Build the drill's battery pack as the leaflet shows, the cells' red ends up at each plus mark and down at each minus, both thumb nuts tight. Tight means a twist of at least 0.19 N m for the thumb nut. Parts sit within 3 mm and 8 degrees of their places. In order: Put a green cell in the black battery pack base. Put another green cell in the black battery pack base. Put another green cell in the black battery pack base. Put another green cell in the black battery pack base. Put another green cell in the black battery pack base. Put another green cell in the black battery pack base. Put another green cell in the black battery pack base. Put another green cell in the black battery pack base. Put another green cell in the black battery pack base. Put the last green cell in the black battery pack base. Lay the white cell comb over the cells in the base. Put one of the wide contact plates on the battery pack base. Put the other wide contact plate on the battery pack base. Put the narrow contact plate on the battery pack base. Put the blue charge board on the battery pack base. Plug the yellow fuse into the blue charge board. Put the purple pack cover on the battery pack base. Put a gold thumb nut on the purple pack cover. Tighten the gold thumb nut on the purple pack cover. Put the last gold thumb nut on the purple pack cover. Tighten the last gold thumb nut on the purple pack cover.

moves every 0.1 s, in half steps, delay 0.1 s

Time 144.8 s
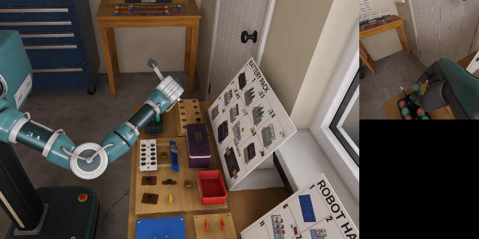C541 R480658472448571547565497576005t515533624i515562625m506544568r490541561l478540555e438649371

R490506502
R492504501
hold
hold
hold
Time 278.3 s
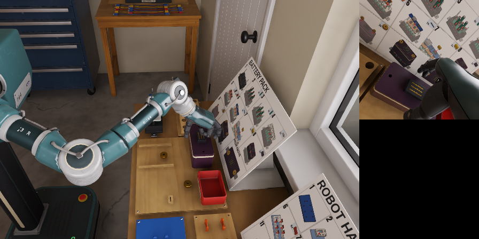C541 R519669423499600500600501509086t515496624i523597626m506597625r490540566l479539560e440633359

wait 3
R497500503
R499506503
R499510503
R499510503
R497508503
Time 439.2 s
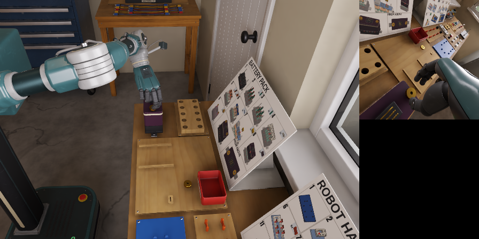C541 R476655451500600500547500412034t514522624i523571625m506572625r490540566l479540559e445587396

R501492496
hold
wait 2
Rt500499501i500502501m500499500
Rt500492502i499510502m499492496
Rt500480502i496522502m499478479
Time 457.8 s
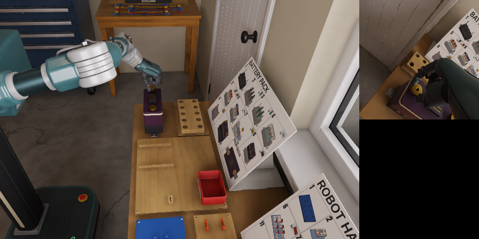C541 R472661484500600500598500521004t503534625i525561626m507545570r490542562l478541556e445588399

Rt512507498i493493497
Rt512508497i493492497
Rt511510497
Rt510511497
Rt505500500i499501500
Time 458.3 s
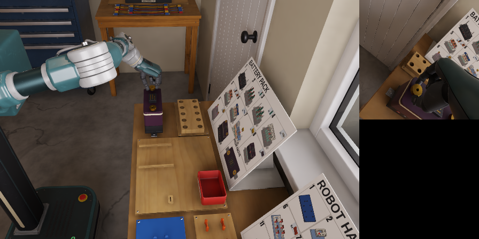C541 R472661484500600500598500520011t514529625i516565626m507545570r490542562l478541556e445588399

Rt503497500i499504500
Rt500496500i499504500
Rt496498500i504502500
R498500501t488501500i510499500
Rt484506500i514495500
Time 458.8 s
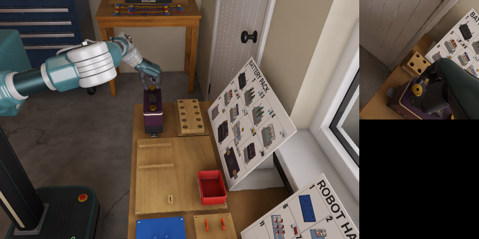C541 R472661484500600500598500520016t511526625i519568626m507545570r490542562l478541556e445588399

Rt486508499i513493499
Rt495509499i506492499
Rt503510499i498490498
Rt508510499i494489498
Rt509507500
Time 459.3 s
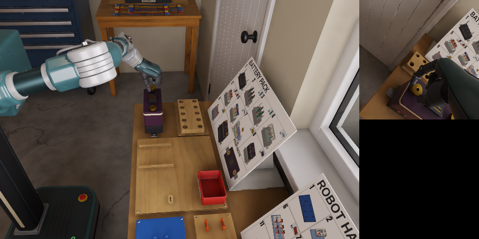C541 R472661484500600500598500520000t501536624i529558625m507545570r490542562l478541556e445588399

Rt509506500i496494499
Rt509505499i495495498
Rt510506499i494495498
Rt511506498i494495497
Rt511507498i493494497
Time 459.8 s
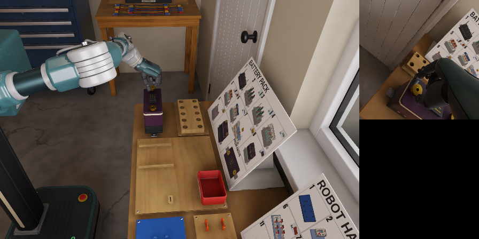C541 R472661484500600500598500521005t505533625i524561626m507545570r490542562l478541556e445588399

Rt511508497i494493497
Rt510509497i494492497
Rt509510497
Rt505500500i498501500
Rt502497499i499503500
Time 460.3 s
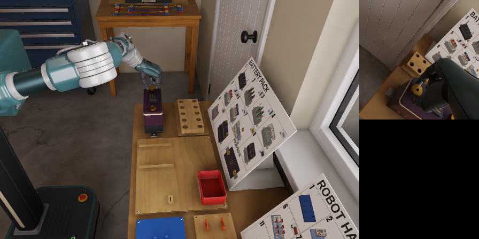C541 R472661484500600500598500520010t515530625i515565625m507545570r490542562l478541556e445588399

Rt501495499i499505500
Rt498496500i502503500
Rt491499500i508501500
Rt485504500i513496500
Rt484508500i514493500
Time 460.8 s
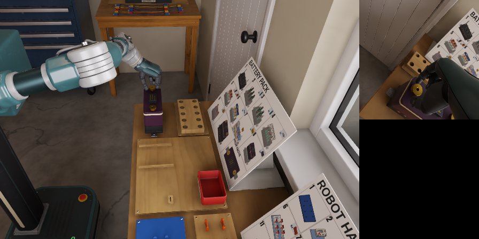C541 R472661484500600500598500520015t508527624i522568626m507545570r490542562l478541556e445588399

Rt491508500i508492500
Rt500509500i501491499
Rt507511499i495490498
Rt509510499i494490497
Rt509506500i496494498
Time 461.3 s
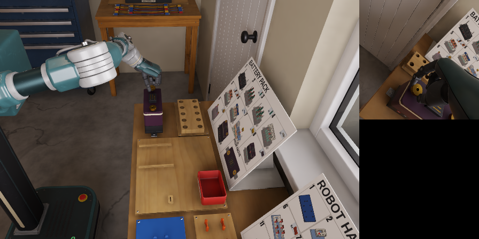C541 R472661484500600500598500520000t501536624i528558625m507545570r490542562l478541556e445588399

Ri496494498
Rt510505499i495494498
Rt511505498i494495497
R498500501t512506498i494494497
Rt512507497i494493497
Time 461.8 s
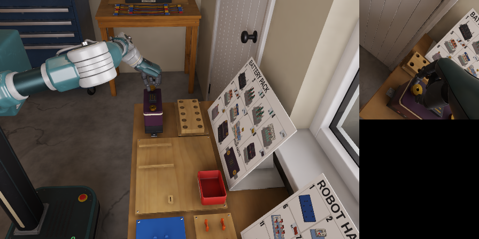C541 R472661484500600500598500521006t506532625i523562626m507545570r490542562l478541556e445588399

Rt511508497i494492497
Rt510509497
hold
Rt504499500i498502500
Rt503496500i499505500
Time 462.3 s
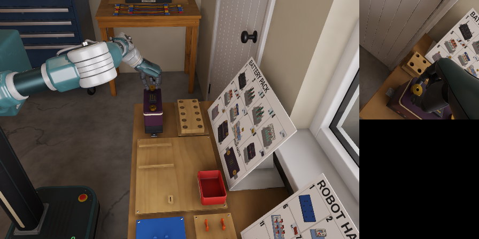C541 R472661484500600500598500520010t514529624i516565625m507545570r490542562l478541556e445588399

Rt501496500
Rt494497500i505502500
Rt487502500i511498500
Rt484506500i515494500
Rt488509500i511492500
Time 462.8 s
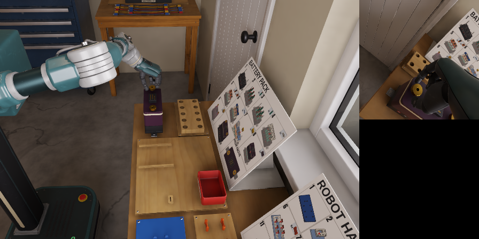C541 R472661484500600500598500520013t504528625i525567626m507545570r490542562l478541556e445588399

Rt496509499i504491499
Rt505510499i497490498
Rt509511499i494489498
Rt509506500i495493498
Rt509506500i495494498
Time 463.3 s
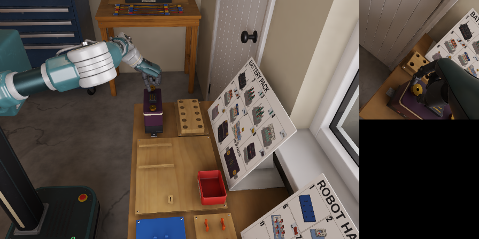C541 R472661484500600500598500520001t501535625i528559626m507545570r490542562l478541556e445588399

Rt509506499i495494497
Rt510506498i494494497
Rt512506498i494494497
Rt512507497i493493497
Rt512508497i494492497
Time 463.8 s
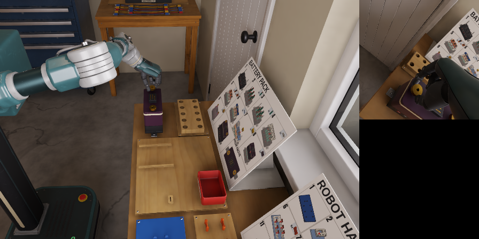C541 R472661484500600500598500521008t507531624i521563626m507545570r490542562l478541556e445588399

Rt511509497i495491497
Rt510511497
Rt505500500i498500500
Rt502497500i499503500
Rt501496500i500504500
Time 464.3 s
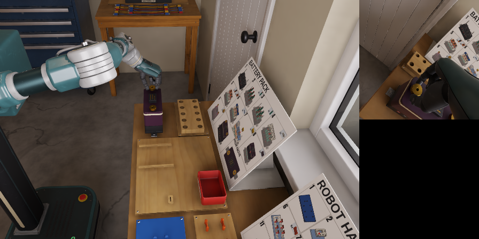C541 R472661484500600500598500520012t516528625i515566626m507545570r490542562l478541556e445588399

Rt497497500i503503500
R498500501t490500500i509500500
Rt485505500i514495500
Rt485508500i513492500
Rt493509499i507492499
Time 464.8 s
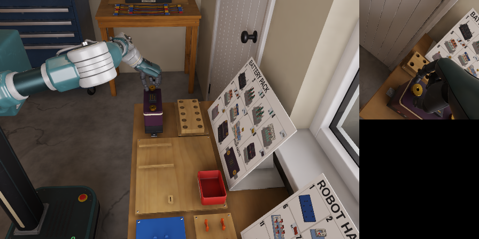C541 R472661484500600500598500520011t502529625i529565626m507545570r490542562l478541556e445588399

Rt501510499i499491498
Rt508511499i495490498
Rt509507500i494492498
Rt509506500
Rt509506499i495495498
